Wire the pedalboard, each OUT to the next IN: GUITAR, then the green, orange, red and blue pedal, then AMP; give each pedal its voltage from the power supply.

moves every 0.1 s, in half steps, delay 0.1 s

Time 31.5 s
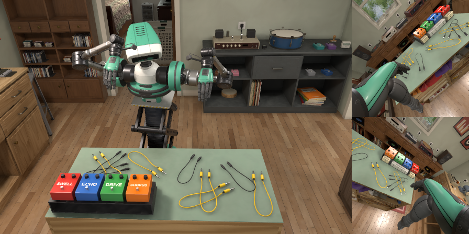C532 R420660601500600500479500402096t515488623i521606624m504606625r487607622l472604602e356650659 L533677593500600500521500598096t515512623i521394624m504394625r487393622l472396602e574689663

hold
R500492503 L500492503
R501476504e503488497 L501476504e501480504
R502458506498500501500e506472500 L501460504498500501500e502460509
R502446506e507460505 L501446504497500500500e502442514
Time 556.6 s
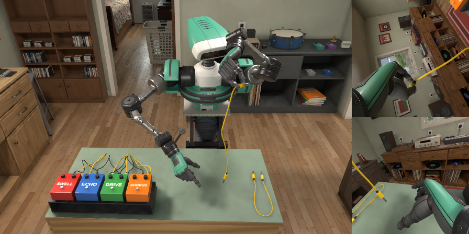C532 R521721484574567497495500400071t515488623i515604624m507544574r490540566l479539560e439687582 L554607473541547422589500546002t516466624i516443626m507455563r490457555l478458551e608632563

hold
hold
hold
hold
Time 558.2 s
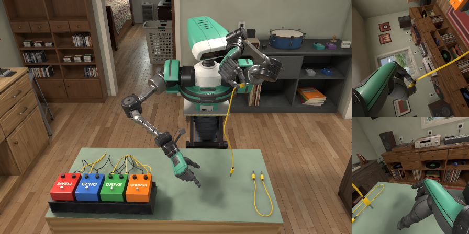C532 R521721484574567497495500400071t515488623i515604624m507544574r490540566l479539560e439687582 L554607473541547422589500546002t516466624i516443626m507455563r490457555l478458551e608632563

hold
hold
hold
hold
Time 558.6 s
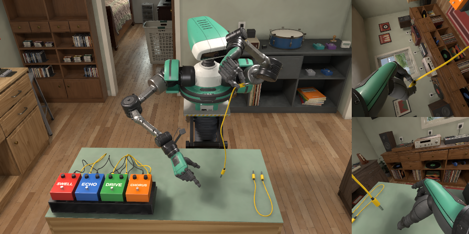C532 R521721484574567497495500400071t515488623i515604624m507544574r490540566l479539560e439687582 L554607473541547422589500546002t516466624i516443626m507455563r490457555l478458551e608632563

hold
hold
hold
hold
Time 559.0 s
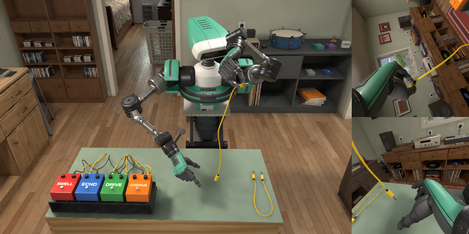C532 R521721484574567497495500400071t515488623i515604624m507544574r490540566l479539560e439687582 L554607473541547422589500546002t516466624i516443626m507455563r490457555l478458551e608632563

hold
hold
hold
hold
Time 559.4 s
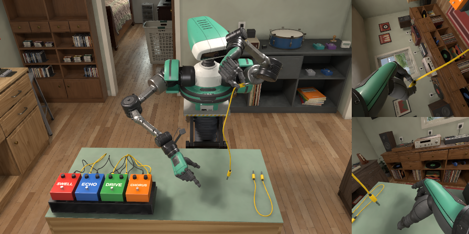C532 R521721484574567497495500400071t515488623i515604624m507544574r490540566l479539560e439687582 L554607473541547422589500546002t516466624i516443626m507455563r490457555l478458551e608632563

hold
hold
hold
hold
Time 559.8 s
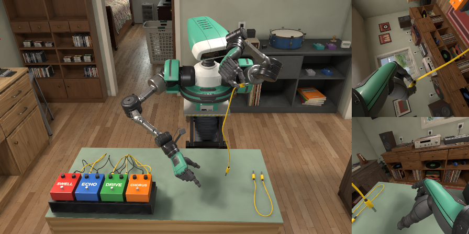C532 R521721484574567497495500400071t515488623i515604624m507544574r490540566l479539560e439687582 L554607473541547422589500546002t516466624i516443626m507455563r490457555l478458551e608632563

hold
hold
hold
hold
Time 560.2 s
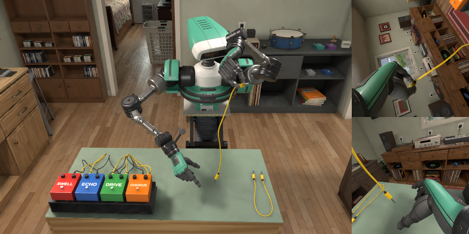C532 R521721484574567497495500400071t515488623i515604624m507544574r490540566l479539560e439687582 L554607473541547422589500546002t516466624i516443626m507455563r490457555l478458551e608632563

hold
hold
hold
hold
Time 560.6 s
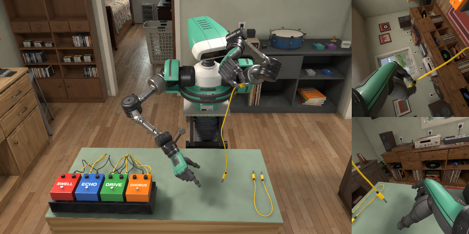C532 R521721484574567497495500400071t515488623i515604624m507544574r490540566l479539560e439687582 L554607473541547422589500546002t516466624i516443626m507455563r490457555l478458551e608632563

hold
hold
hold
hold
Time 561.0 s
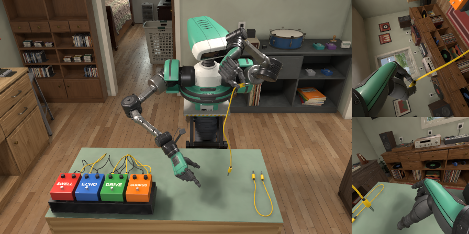C532 R521721484574567497495500400071t515488623i515604624m507544574r490540566l479539560e439687582 L554607473541547422589500546002t516466624i516443626m507455563r490457555l478458551e608632563

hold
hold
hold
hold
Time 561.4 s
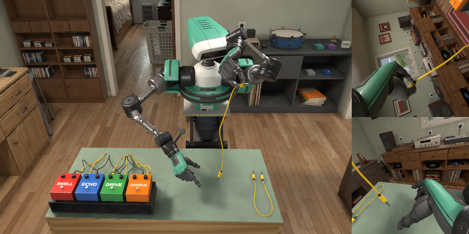C532 R521721484574567497495500400071t515488623i515604624m507544574r490540566l479539560e439687582 L554607473541547422589500546002t516466624i516443626m507455563r490457555l478458551e608632563

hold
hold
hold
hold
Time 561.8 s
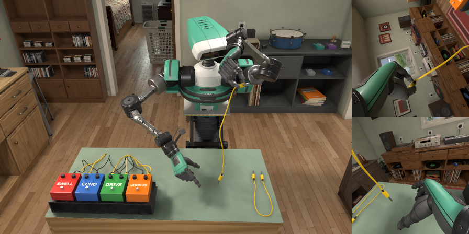C532 R521721484574567497495500400071t515488623i515604624m507544574r490540566l479539560e439687582 L554607473541547422589500546002t516466624i516443626m507455563r490457555l478458551e608632563

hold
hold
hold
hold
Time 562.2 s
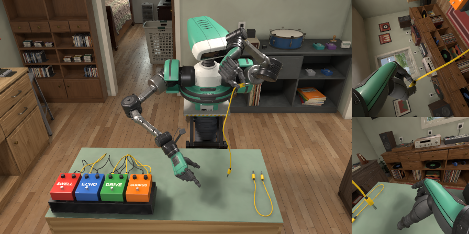C532 R521721484574567497495500400071t515488623i515604624m507544574r490540566l479539560e439687582 L554607473541547422589500546002t516466624i516443626m507455563r490457555l478458551e608632563

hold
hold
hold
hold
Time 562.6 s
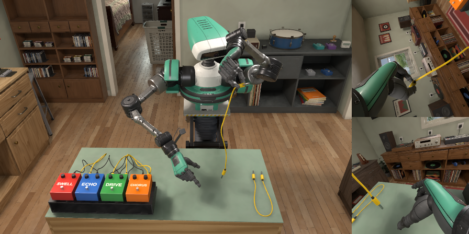C532 R521721484574567497495500400071t515488623i515604624m507544574r490540566l479539560e439687582 L554607473541547422589500546002t516466624i516443626m507455563r490457555l478458551e608632563

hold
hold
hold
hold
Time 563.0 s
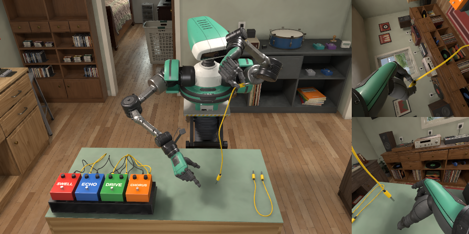C532 R521721484574567497495500400071t515488623i515604624m507544574r490540566l479539560e439687582 L554607473541547422589500546002t516466624i516443626m507455563r490457555l478458551e608632563

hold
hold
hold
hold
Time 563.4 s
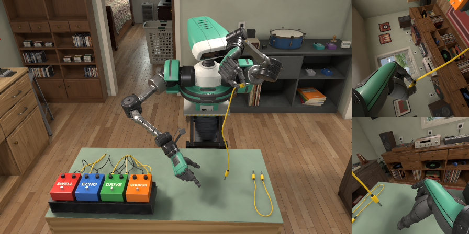C532 R521721484574567497495500400071t515488623i515604624m507544574r490540566l479539560e439687582 L554607473541547422589500546002t516466624i516443626m507455563r490457555l478458551e608632563

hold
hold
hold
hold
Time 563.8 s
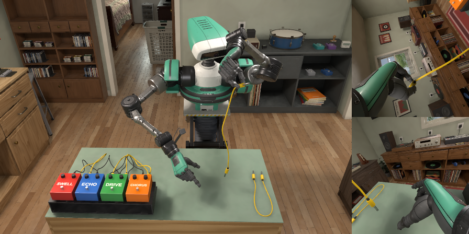C532 R521721484574567497495500400071t515488623i515604624m507544574r490540566l479539560e439687582 L554607473541547422589500546002t516466624i516443626m507455563r490457555l478458551e608632563

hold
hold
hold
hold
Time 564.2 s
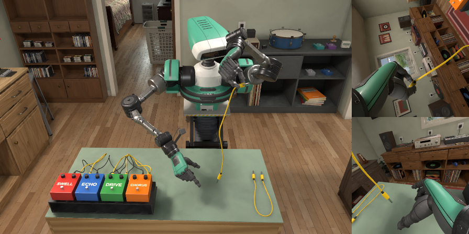C532 R521721484574567497495500400071t515488623i515604624m507544574r490540566l479539560e439687582 L554607473541547422589500546002t516466624i516443626m507455563r490457555l478458551e608632563

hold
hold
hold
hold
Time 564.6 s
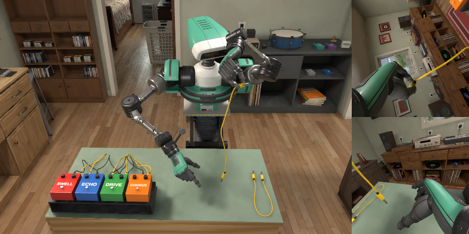C532 R521721484574567497495500400071t515488623i515604624m507544574r490540566l479539560e439687582 L554607473541547422589500546002t516466624i516443626m507455563r490457555l478458551e608632563

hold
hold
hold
Lt501486496i502516494
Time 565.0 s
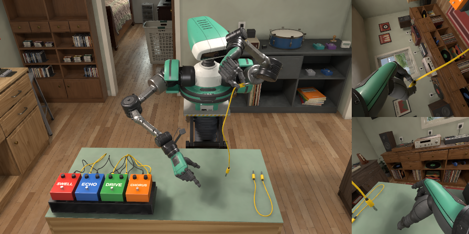C532 R521721484574567497495500400071t515488623i515604624m507544574r490540566l479539560e439687582 L554607473541547422589500546002t516466624i516443626m507455563r490457555l478458551e608632563

hold
hold
hold
hold
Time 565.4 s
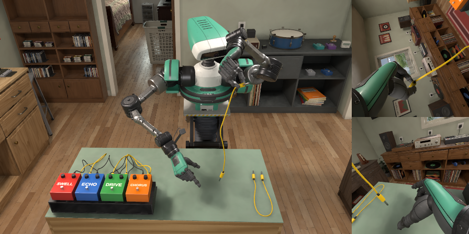C532 R521721484574567497495500400071t515488623i515604624m507544574r490540566l479539560e439687582 L554607473541547422589500546002t515467624i516443626m507455563r490457555l478458551e608632563

hold
hold
hold
hold
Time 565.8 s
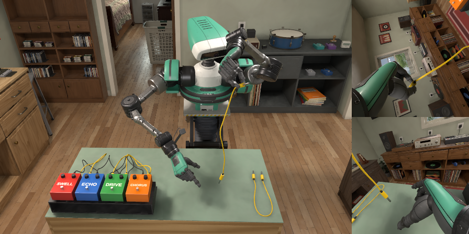C532 R521721484574567497495500400071t515488623i515604624m507544574r490540566l479539560e439687582 L554607473541547422589500546002t515467624i516443626m507455563r490457555l478458551e608632563

hold
hold
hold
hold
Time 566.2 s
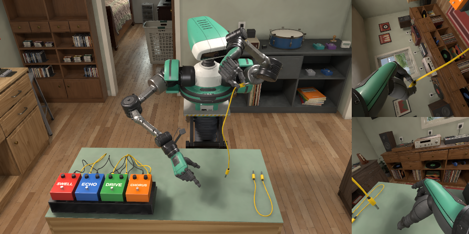C532 R521721484574567497495500400071t515488623i515604624m507544574r490540566l479539560e439687582 L554607473541547422589500546002t515467624i516443626m507455563r490457555l478458551e608632563

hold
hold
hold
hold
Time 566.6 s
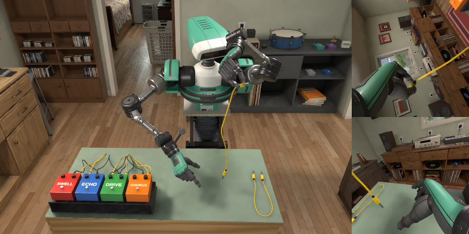C532 R521721484574567497495500400071t515488623i515604624m507544574r490540566l479539560e439687582 L554607473541547422589500546002t515467624i516443626m507455563r490457555l478458551e608632563

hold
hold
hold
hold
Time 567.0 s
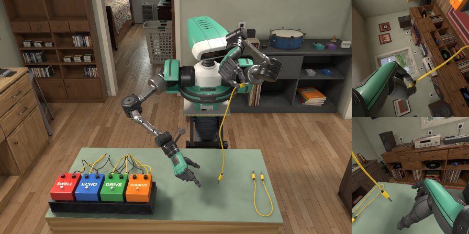C532 R521721484574567497495500400071t515488623i515604624m507544574r490540566l479539560e439687582 L554607473541547422589500546002t515467624i516443626m507455563r490457555l478458551e608632563

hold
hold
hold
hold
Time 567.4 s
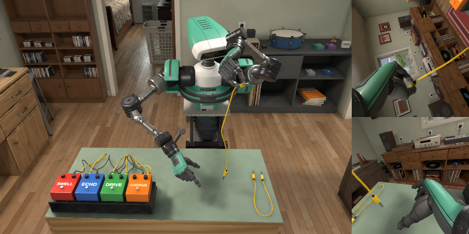C532 R521721484574567497495500400071t515488623i515604624m507544574r490540566l479539560e439687582 L554607473541547422589500546002t515467624i516443626m507455563r490457555l478458551e608632563

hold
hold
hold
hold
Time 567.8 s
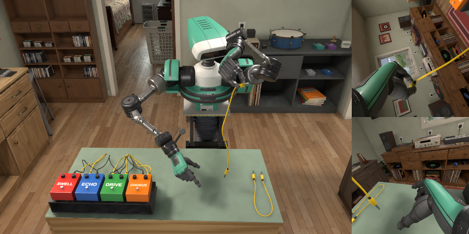C532 R521721484574567497495500400071t515488623i515604624m507544574r490540566l479539560e439687582 L554607473541547422589500546002t515467624i516443626m507455563r490457555l478458551e608632563

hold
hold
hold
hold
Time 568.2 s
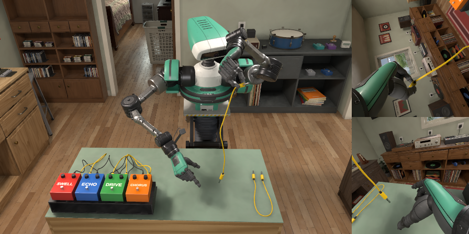C532 R521721484574567497495500400071t515488623i515604624m507544574r490540566l479539560e439687582 L554607473541547422589500546002t515467624i516443626m507455563r490457555l478458551e608632563

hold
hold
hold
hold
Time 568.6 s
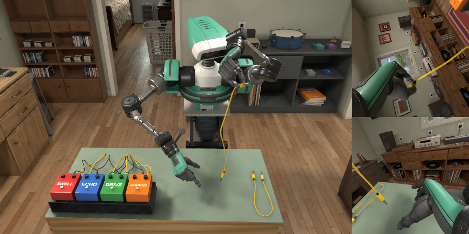C532 R521721484574567497495500400071t515488623i515604624m507544574r490540566l479539560e439687582 L554607473541547422589500546002t515467624i516443626m507455563r490457555l478458551e608632563

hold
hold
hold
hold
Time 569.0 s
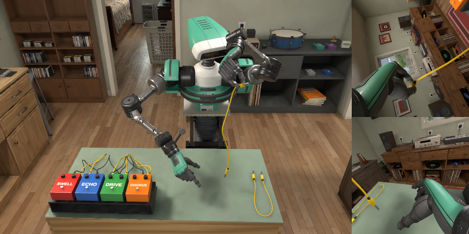C532 R521721484574567497495500400071t515488623i515604624m507544574r490540566l479539560e439687582 L554607473541547422589500546002t515467624i516443626m507455563r490457555l478458551e608632563

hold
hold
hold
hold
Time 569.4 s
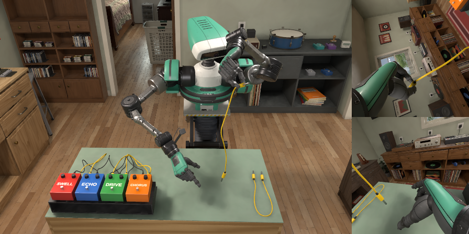C532 R521721484574567497495500400071t515488623i515604624m507544574r490540566l479539560e439687582 L554607473541547422589500546002t515467624i516443626m507455563r490457555l478458551e608632563

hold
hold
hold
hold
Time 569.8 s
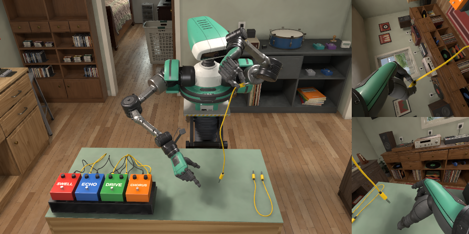C532 R521721484574567497495500400071t515488623i515604624m507544574r490540566l479539560e439687582 L554607473541547422589500546002t515467624i516443626m507455563r490457555l478458551e608632563

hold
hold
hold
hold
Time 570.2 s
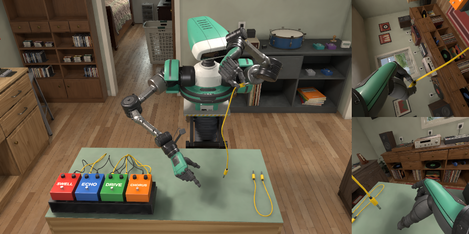C532 R521721484574567497495500400071t515488623i515604624m507544574r490540566l479539560e439687582 L554607473541547422589500546002t515467624i516443626m507455563r490457555l478458551e608632563

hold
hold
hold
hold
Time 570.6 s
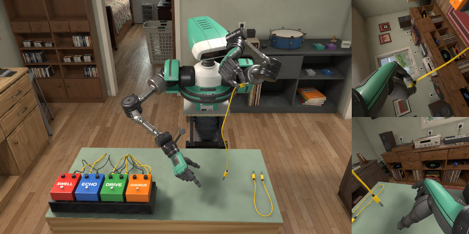C532 R521721484574567497495500400071t515488623i515604624m507544574r490540566l479539560e439687582 L554607473541547422589500546002t515467624i516443626m507455563r490457555l478458551e608632563

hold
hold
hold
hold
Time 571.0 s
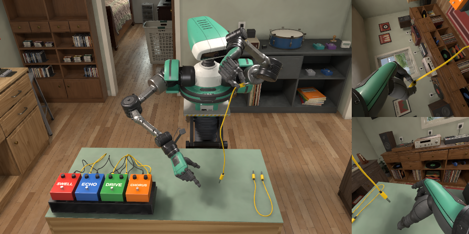C532 R521721484574567497495500400071t515488623i515604624m507544574r490540566l479539560e439687582 L554607473541547422589500546002t515467624i516443626m507455563r490457555l478458551e608632563

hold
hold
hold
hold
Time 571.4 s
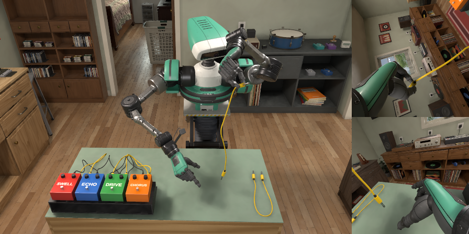C532 R521721484574567497495500400071t515488623i515604624m507544574r490540566l479539560e439687582 L554607473541547422589500546002t515467624i516443626m507455563r490457555l478458551e608632563

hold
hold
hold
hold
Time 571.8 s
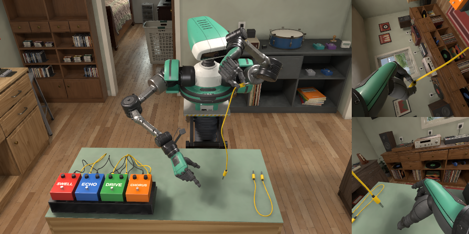C532 R521721484574567497495500400071t515488623i515604624m507544574r490540566l479539560e439687582 L554607473541547422589500546002t515467624i516443626m507455563r490457555l478458551e608632563

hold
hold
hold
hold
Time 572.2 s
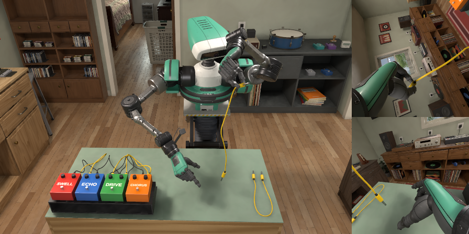C532 R521721484574567497495500400071t515488623i515604624m507544574r490540566l479539560e439687582 L554607473541547422589500546002t515467624i516443626m507455563r490457555l478458551e608632563

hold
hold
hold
Lt500485495
hold
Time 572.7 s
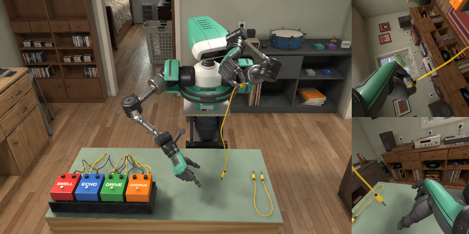C532 R521721484574567497495500400071t515488623i515604624m507544574r490540566l479539560e439687582 L554607473541547422589500546002t515467624i516443626m507455563r490457555l478458551e608632563

hold
hold
hold
hold
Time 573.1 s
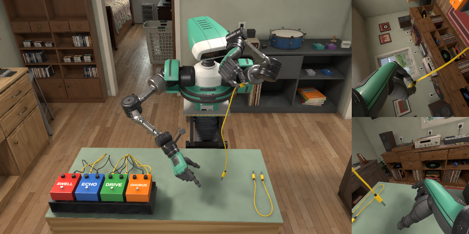C532 R521721484574567497495500400071t515488623i515604624m507544574r490540566l479539560e439687582 L554607473541547422589500546002t514467624i516443626m507455563r490457555l478458551e608632563

hold
hold
hold
hold
